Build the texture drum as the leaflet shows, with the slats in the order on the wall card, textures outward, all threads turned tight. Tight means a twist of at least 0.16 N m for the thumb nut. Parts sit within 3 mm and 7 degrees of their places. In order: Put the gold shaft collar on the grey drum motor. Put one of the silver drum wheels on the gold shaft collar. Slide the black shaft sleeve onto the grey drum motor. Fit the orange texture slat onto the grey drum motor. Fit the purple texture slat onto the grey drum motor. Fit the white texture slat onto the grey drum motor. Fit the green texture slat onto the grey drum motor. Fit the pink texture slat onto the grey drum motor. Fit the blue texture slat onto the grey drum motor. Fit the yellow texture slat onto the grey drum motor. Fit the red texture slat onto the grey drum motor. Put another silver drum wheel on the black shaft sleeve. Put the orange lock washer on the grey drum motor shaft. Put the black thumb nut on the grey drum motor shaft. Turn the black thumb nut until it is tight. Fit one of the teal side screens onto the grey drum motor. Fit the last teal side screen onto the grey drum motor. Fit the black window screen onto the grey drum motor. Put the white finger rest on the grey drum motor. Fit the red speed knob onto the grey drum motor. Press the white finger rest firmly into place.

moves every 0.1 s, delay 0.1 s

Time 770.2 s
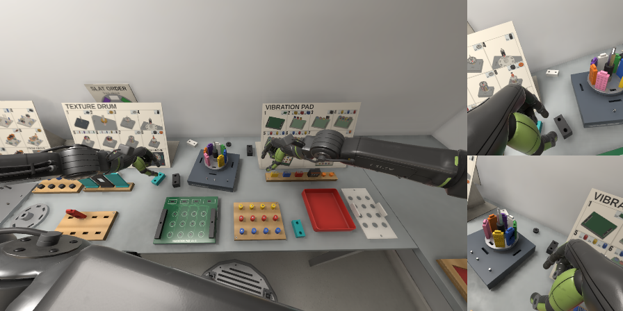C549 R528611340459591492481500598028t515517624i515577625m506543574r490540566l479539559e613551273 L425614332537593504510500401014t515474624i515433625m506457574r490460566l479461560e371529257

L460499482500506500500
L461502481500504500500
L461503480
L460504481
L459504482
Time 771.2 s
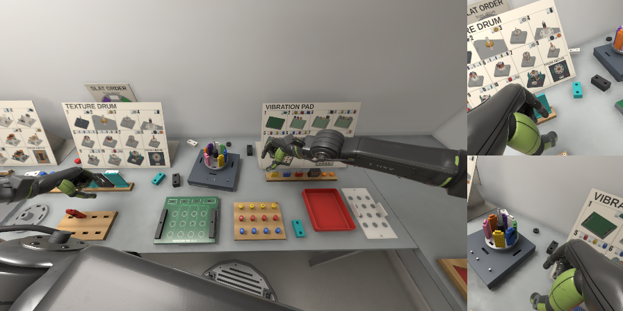C549 R529611340459591492481500598028t515517624i515577625m506543574r490540566l479539559e613551273 L379618313537593501502500400014t515474624i515433625m506457574r490460566l479461560e379512252

L461503482
L463503483
L467504485
L474504488
L481507491
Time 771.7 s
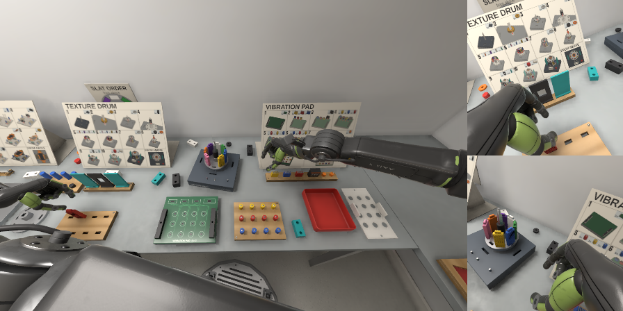C549 R529611340459591492481500598028t515517624i515577625m506543574r490540566l479539559e613551273 L359621304537593501502500400014t515474624i515433625m506457574r490460566l479461560e376517253

L488513494
L494516496
L498516498
L501512499
L501505499500500500500
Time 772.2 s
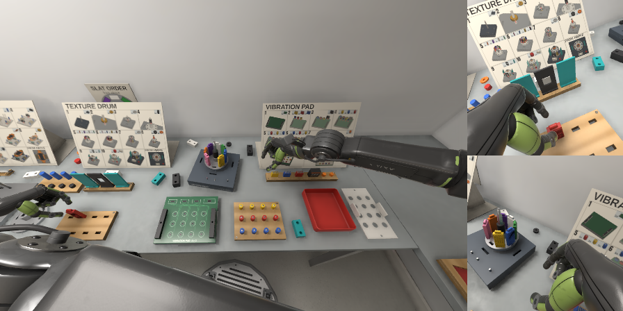C549 R529611340459591492481500598028t515517624i515577625m506543574r490540566l479539559e613551273 L354628302538593501502500400014t515474624i515433625m506457574r490460566l479461560e373525255

hold
hold
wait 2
L501502499500499500500
L501505499500498500500
L502506499500498500500
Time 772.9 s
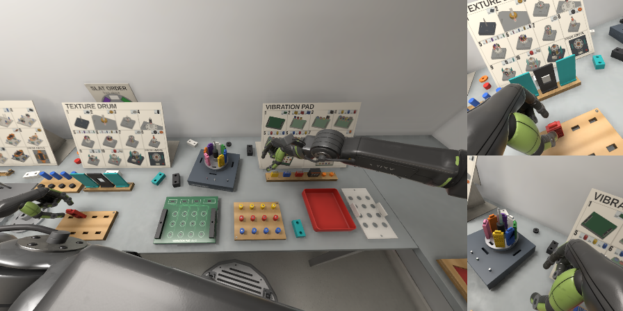C549 R529611340459591492481500598028t515517624i515577625m506543574r490540566l479539559e613551273 L354630302538593501502500400014t515474624i515433625m506457574r490460566l479461560e372526255

L502506499
L501506499500499500500
L501505499500498500500
L501502499
hold
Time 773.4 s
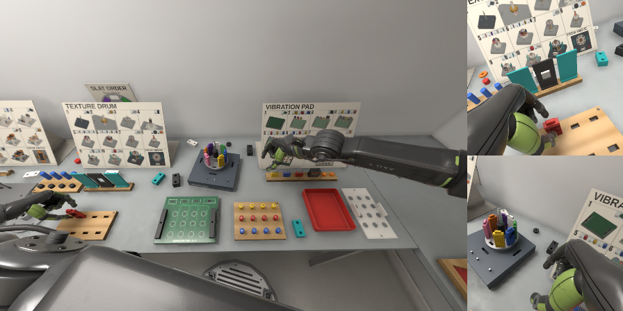C549 R529611340459591492481500598028t515517624i515577625m506543574r490540566l479539559e613551273 L355634302538593502505500400014t515474624i515433625m506457574r490460566l479461560e372529256

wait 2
Lt500496500i500505500
hold
Lt500496500i501505500
Lt500496500i501506500
hold
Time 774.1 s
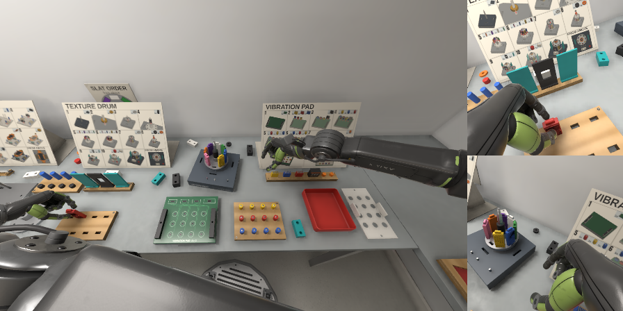C549 R529611340459591492481500598028t515517624i515577625m506543574r490540566l479539559e613551273 L355634302538593502506500400008t515470624i515438626m506457574r490460566l479461560e372529256

Lt500497500i500506500
Lt499497500i500506500
Lt500496500i501506500
Lt501491497i502510496m500500499r500500499l500500499
Lt502481493i504519491m500500497r500500497l500500497
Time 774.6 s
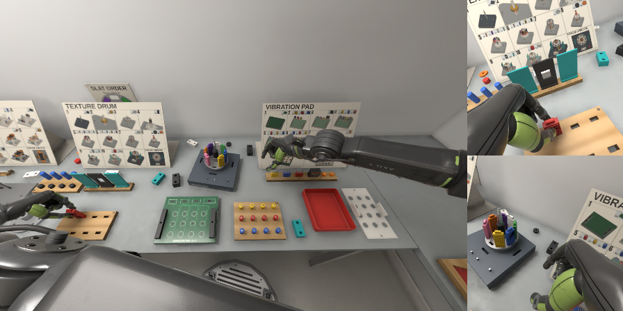C549 R529611340459591492481500598028t515517624i515577625m506543574r490540566l479539559e613551273 L355634302538593502506500400002t515467625i516444627m506457574r490460566l479461560e372529256

Lt503472488i505526485
L501499499m500500497r500500497l501500497
Li499526486m500500497r500500497l501499497
Lt505473489m500500497
Lt506475490i504524489m500500497r500500497l500500498
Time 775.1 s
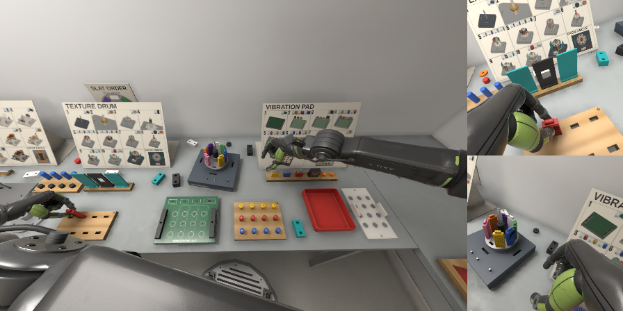C549 R529611340459591492481500598028t515517624i515577625m506543574r490540566l479539559e613551273 L355634302538593502506500400000t513465624i517446625m506457570r490460562l480461556e372529256

Lt506479492i503521491m500500497l500500498
Lt506481493i503519492m500500497r500500497l500500498
Lt506483494i503517493m500500497l500499498
Lt505484495i503516494m500500497r499499498
Lt505485495i503515494m500499498l500499499
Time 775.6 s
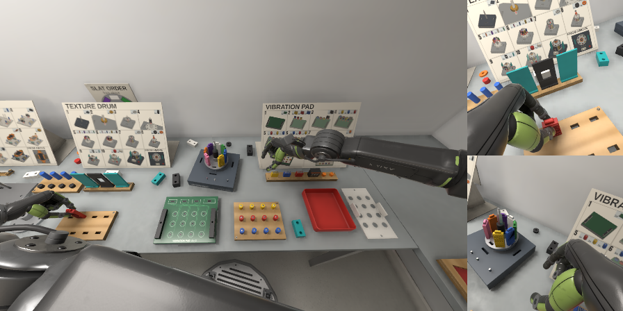C549 R529611340459591492481500598028t515517624i515577625m506543574r490540566l479539559e613551273 L355634302538593502506500400000t515465624i516445626m506456565r491460558l479460553e372529256

Lt504486495i502514494
Lm500499499r500499499l500499499
Lt503487496i502513495
Li502513495r500498499
L501499499
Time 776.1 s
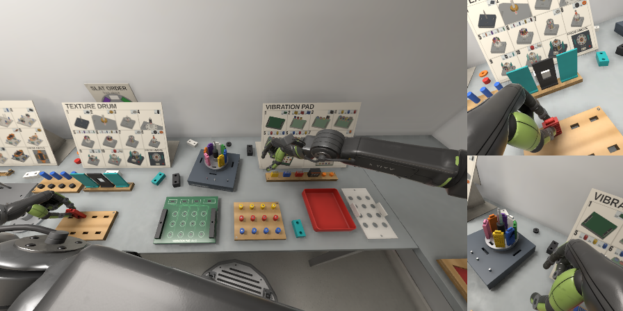C549 R529611340459591492481500598028t515517624i515577625m506543574r490540566l479539559e613551273 L355634302538593502506500400001t516466624i516445625m506455563r490458556l478459551e372529256

hold
Li502512496
hold
hold
L502495499
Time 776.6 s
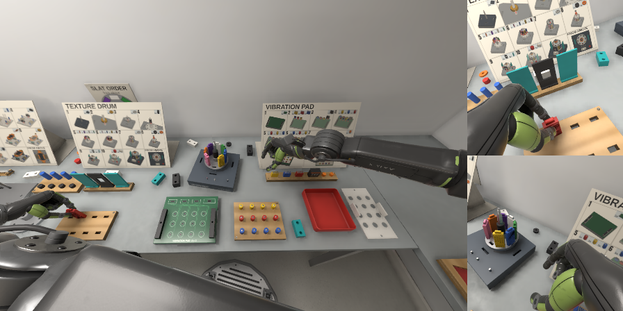C549 R529611340459591492481500598028t515517624i515577625m506543574r490540566l479539559e613551273 L355634302538593502506500400001t516466624i516445626m506455563r490457556l478459551e372529256

L502491499
L501488499
L500487499
L500484499
L500479499
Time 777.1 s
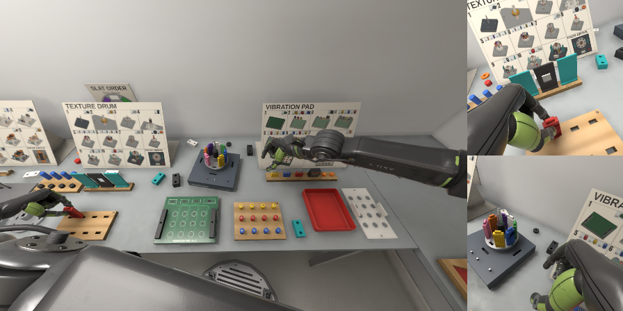C549 R529611340459591492481500598028t515517624i515577625m506543574r490540566l479539559e613551273 L355630302538593502506500400001t516466624i516445626m506455563r490457556l478459551e373526255

L501473499
L503470500
L510471502501501500500
L519475506
L526482510500502500500
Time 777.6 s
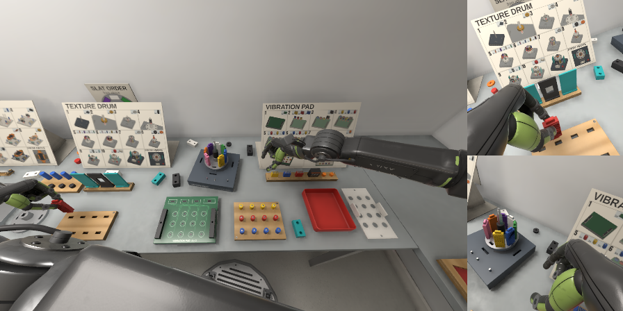C549 R529611340459591492481500598028t515517624i515577625m506543574r490540566l479539559e613551273 L357617303537593502505500400001t516466624i516445626m506455563r490457556l478459551e377515253

L532488512500503500500
L537493515500503499500
L540496516500503499500
L542497516500503500500t501487496i502513495
L542497516500503500500
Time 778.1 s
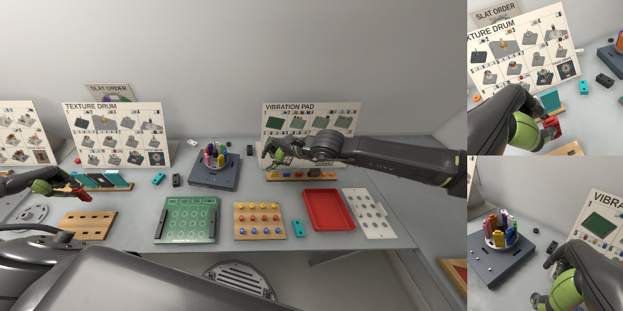C549 R529611340459591492481500598028t515517624i515577625m506543574r490540566l479539559e613551273 L374611311538592500500500400001t516466624i516445626m506455563r490457556l478459551e382507253

L543496516501504500500
L544496516501504500500
L543497516500503500500
L543497516500503499500
L543497515500503499500
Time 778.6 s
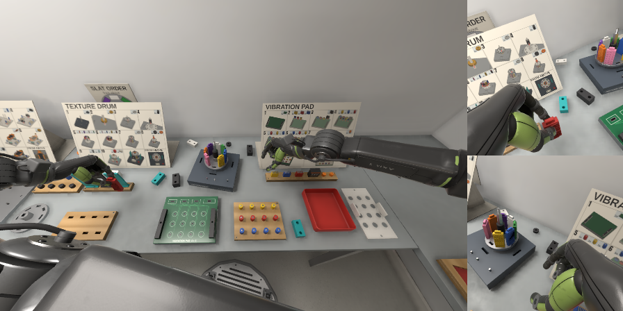C549 R529611340459591492481500598028t515517624i515577625m506543574r490540566l479539559e613551273 L398610320538593497494500400001t516466624i516445626m506455563r490457556l478459551e383505255

L542497513501502500500
L541498512501502500500
L540498512501502500500
L539499511500502500500
L538500510
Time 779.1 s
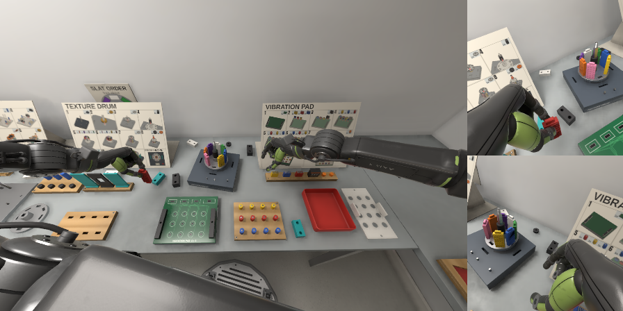C549 R528611340459591492481500598028t515517624i515577625m506543574r490540566l479539559e613551273 L420610328538592496489500401001t516466624i516445626m506455563r490457556l478459551e381509260

L538500509500501499500
L539500509
L540500509501501500500
L541499509501502500500e497526524
L538499509e500525526
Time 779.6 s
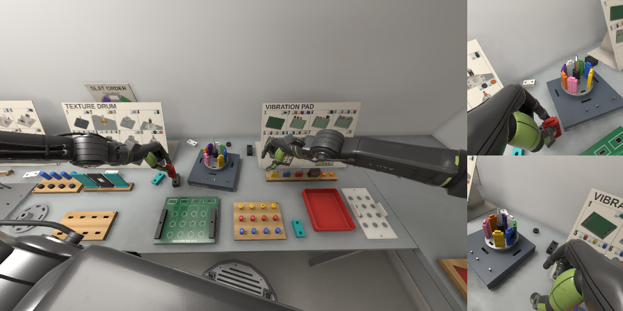C549 R528611340459591492481500598028t515517624i515577625m506543574r490540566l479539559e612551273 L442610334538592494487500401001t516466624i516445626m506455563r490457556l478459551e378520269

L537499509e501526527
L537498509e508517530
L537498509501501500500
L535499509
L528499510e523493530
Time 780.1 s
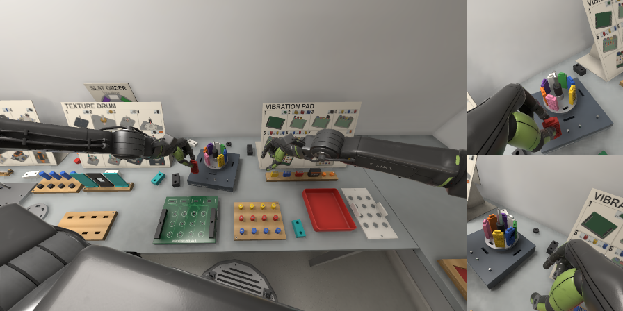C549 R528611340459591492481500598028t515517624i515577625m506543574r490540566l479539559e613551273 L462610339537593494485500401001t516466624i516445626m506455563r490457556l478459551e382529286

L521501513e522493526
L517503515500501499500e519498522
L513505517
L509506518
L506506513
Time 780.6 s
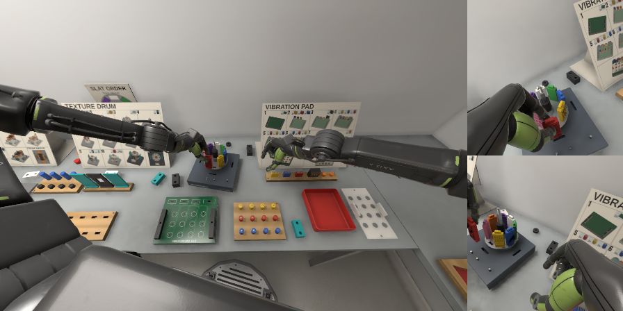C549 R528611340459591492481500598028t515517624i515577625m506543574r490540566l479539559e612551273 L473613347538592493484499401001t516466624i516445626m506455563r490457556l478459551e392527299

L503508507
L501509503
L501509501
L501505500
L500501499
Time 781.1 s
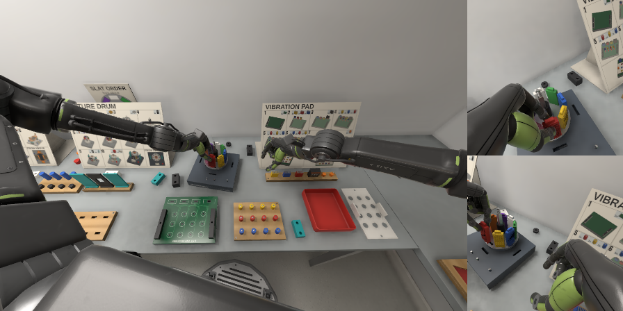C549 R528611339459591492481500598028t515517624i515577625m506543574r490540566l479539559e612551273 L475618352538592493484500401001t516466624i516445626m506455563r490457556l478459551e395531303

hold
hold
L501500500503500499500
L501502501505501497500e494513498
L500503501505501496500e494512498
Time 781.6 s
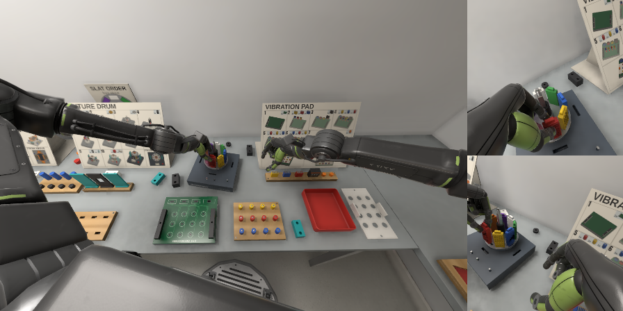C549 R528611339459591492481500598028t515517624i515577625m506543574r490540566l479539559e612551273 L475619353539592496484503401001t516466624i516445626m506455563r490457556l478459551e394533303

L500503501504501497500
hold
hold
hold
L500501499500499499500
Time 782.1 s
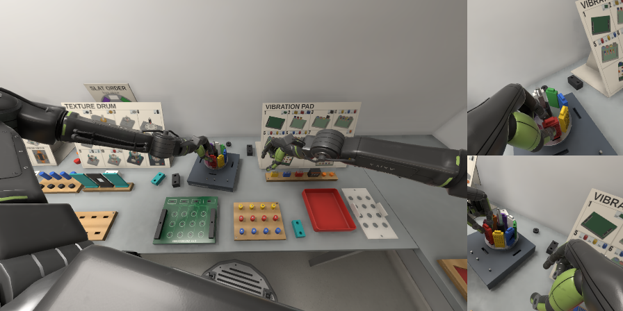C549 R528611339459591492481500598028t515517624i515577625m506543574r490540566l479539559e612551273 L475620353542591499482507402001t516466624i516445626m506455563r490457556l478459551e392537303

L500502499e503500502
L500503499e505497504
L501502499
L501502499
L500503498e504499503
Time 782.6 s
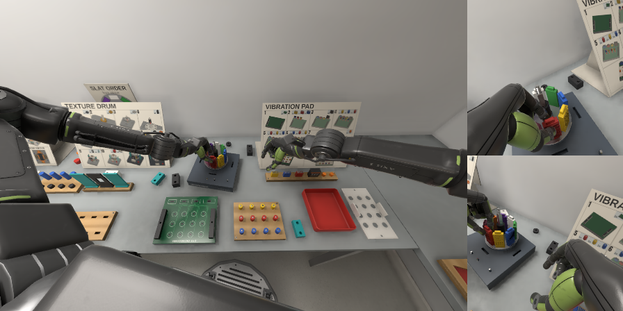C549 R528611340459591492481500598028t515517624i515577625m506543574r490540566l479539559e612551273 L475622354543590500483507402001t516466624i516445626m506455563r490457556l478459551e393537303

L500502498
L500502498
hold
L500501499
hold
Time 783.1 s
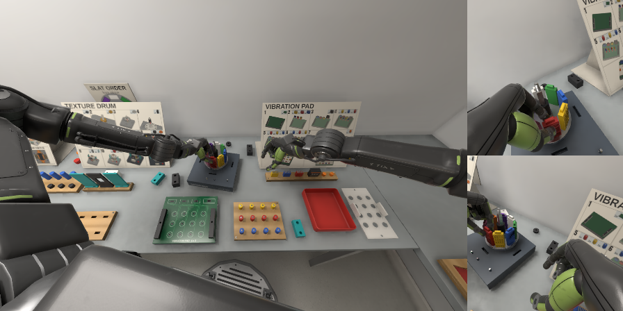C549 R528611340459591492481500598028t515517624i515577625m506543574r490540566l479539559e612551273 L475623353543590500483508402001t516466624i516445626m506455563r490457556l478459551e394537304

hold
Lt500491497i501509497
Lt500497499i501503499
Lt500501500i500499500
Lt500503500i500497500
Lt500505500i499496500
hold
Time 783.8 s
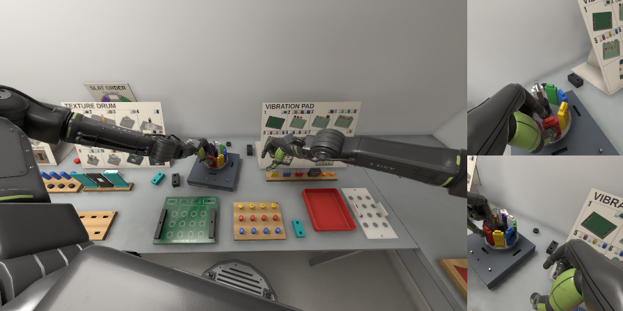C549 R528611340459591492481500598028t515517624i515577625m506543574r490540566l479539559e612551273 L475623353543590500483507402004t516468624i516443626m506455563r490457556l478459551e394537304

Lt500501500i499495500m500500502r500501502l500501501
Lt500498500m500501505r500502504l500501503
Lm500503506r500501503l500501503
Lt499499500m500501506r500501506l501501505
Lm500499504l500500504
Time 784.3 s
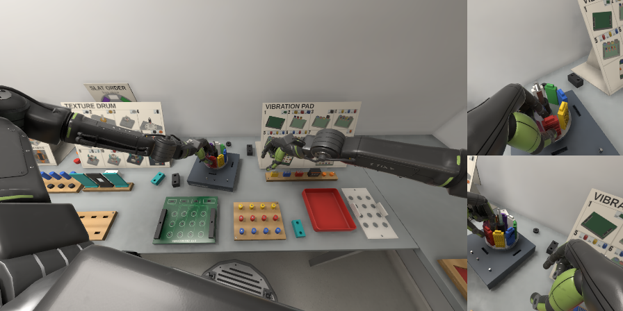C549 R528611339459591492481500598028t515517624i515577625m506543574r490540566l479539559e612551273 L475623353543590500483508402007t516469624i515437626m506457568r490459560l478460554e394537304

Lm500499504r500501505l500500503
Lr500500502l500500502
L500498499m500500502r500500502l501501502
L499492498m500500502e505488501
L498485498e506479500
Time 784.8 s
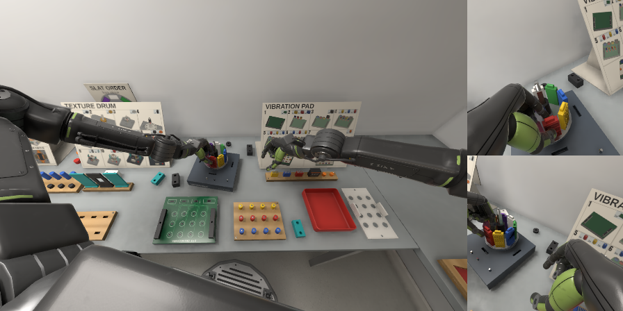C549 R528611339459591492481500598028t515517624i515577625m506543574r490540566l479539559e612551273 L474623353543590500483507402007t515469624i515437626m507457573r490460566l479461559e394537304

L498482498e504479497
L497483497e501483494
L492486495499499501500e497487491
L487489493e493489488
L479494490499498501500e488492484
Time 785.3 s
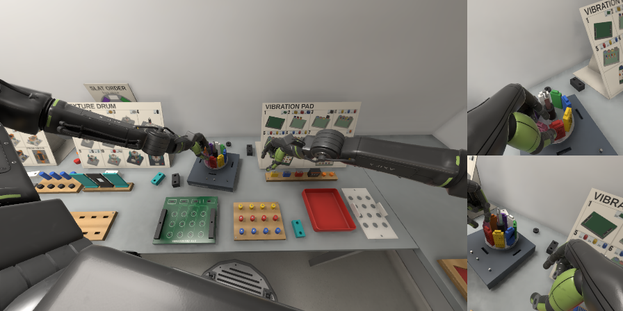C549 R528611339459591492481500598028t515517624i515577625m506543574r490540566l479539559e612551273 L471615352543590499484507402007t515469624i515437626m507457574r490460566l479461559e394527301

L471497488499497502500e482496478
L464497484499497503500
L461498481499496503500
L460498480499496503500
L460498480499496503500
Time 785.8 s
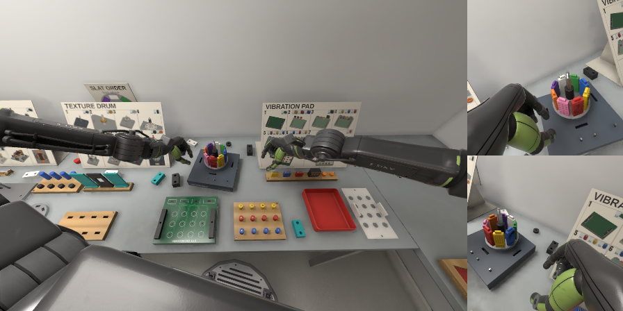C549 R528611340459591492481500598028t515517624i515577625m506543574r490540566l479539559e613551273 L453614344539592501490505401007t515469624i515437626m507457574r490460566l479461559e384525287

L460497481498496504500
L460497482498497504500
L459497482498496504500
L459497481498495503500
L459497482499494503500
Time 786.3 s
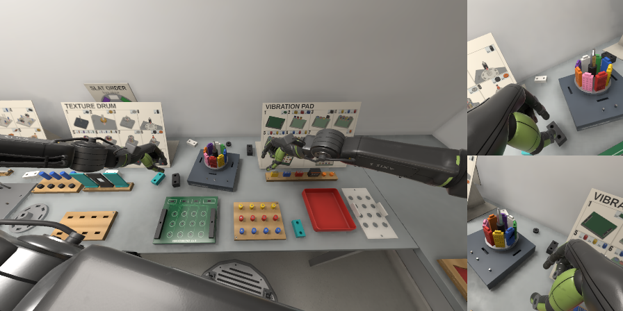C549 R528611340459591492481500598028t515517624i515577625m506543574r490540566l479539559e612551273 L431613335534594501498502400007t515469624i515437626m507457574r490460566l479461559e379518269

L459498484499493503500
L459499485499493503500
L460500486499492503500
L459499486499490503500
L458499485499489502500
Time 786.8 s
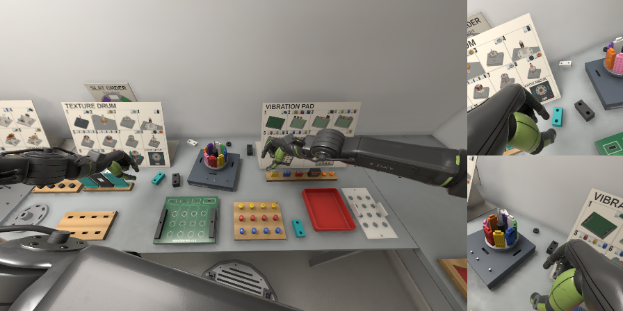C549 R528611340459591492481500598028t515517624i515577625m506543574r490540566l479539559e613551273 L408613327530595504512500401007t515469624i515437626m507457574r490460566l479461559e378513253

L459499486499489502500
L459499488499489502500
L459500488499488502500
L459501487500488502500
L458501487500488503500
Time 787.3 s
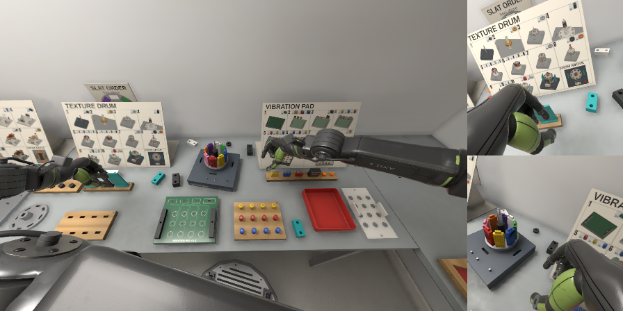C549 R529611340459591492481500598028t515517624i515577625m506543574r490540566l479539559e613551273 L385613320525596509533500406007t515469624i515437626m507457574r490460566l479461559e379511243

L457500487499488503500
L457500488499488502500
L459501489499488502500
L460502489499487502500
L461504489499486502500
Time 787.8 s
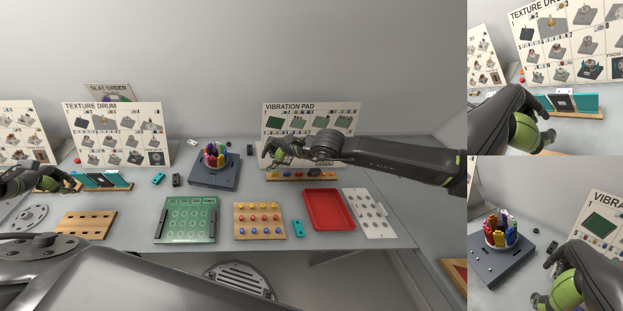C549 R529611340459591492481500598028t515517624i515577625m506543574r490540566l479539559e613551274 L361614314519597513554500416007t515469624i515437626m507457574r490460566l479461559e379512239

L461505489498486502500
L463507490498486502500
L464508492499486502500
L464509492499486502500
L464510492498485502500
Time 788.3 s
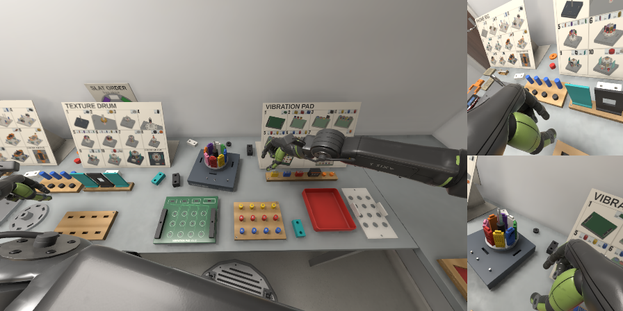C549 R529611340459591492481500598028t515517624i515577625m506543574r490540566l479539559e613551273 L340619309513598514574500433007t515469624i515437626m507457574r490460566l479461559e377515242

L466511493498484502500
L467513493498484502500e496509526
L467514493498484502500e496511529
L467514494498484502500e497514530
L467513494498484501500e499516533
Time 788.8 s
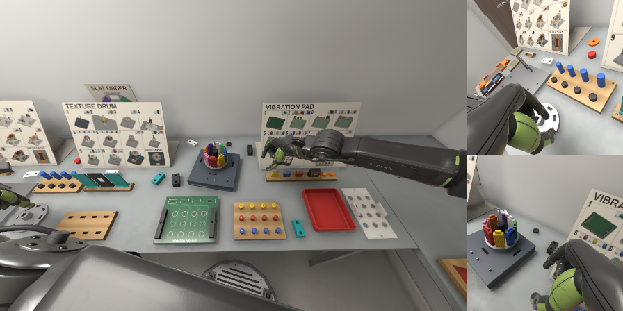C549 R529611340459591492481500598028t515517624i515577625m506543574r490540566l479539559e613551273 L320627306506599513591500458007t515469624i515437626m507457574r490460566l479461559e375520254

L471511495498487501500
L476508496498489501500
L480507496498490501500
L483506496499492501500
L487505496499494501500
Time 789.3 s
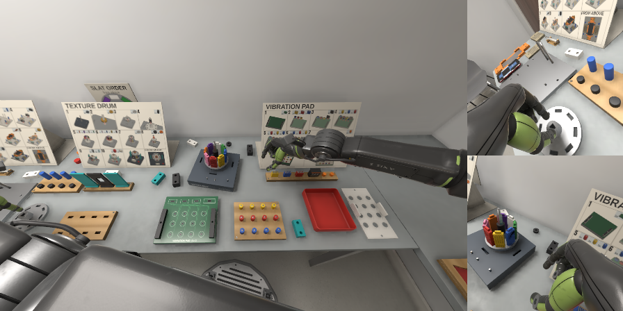C549 R529611340459591492481500598028t515517624i515577625m506543574r490540566l479539559e613551273 L306633303503599511598499480007t515469624i515437626m507457574r490460566l479461559e375528271

L493501497
hold
hold
L501499498
hold
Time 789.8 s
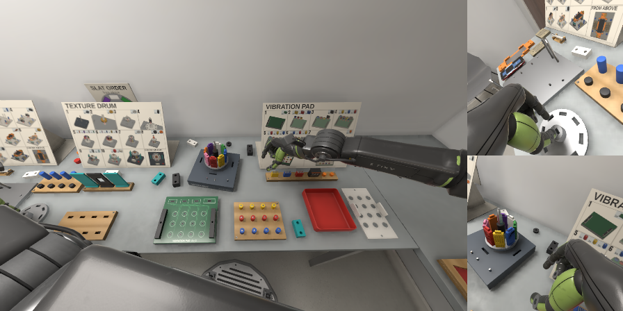C549 R529611340459591492481500598028t515517624i515577625m506543574r490540566l479539559e613551273 L303634303502599510599500483007t515469624i515437626m507457574r490460566l479461559e376532276

Lt500505501i500493501m499500505
Lt500519503i501479502m498493525
Lt500533501i503469501m498470544
L501498498t500536498i507469498m498449542
Lt500525496i506478496m500450524
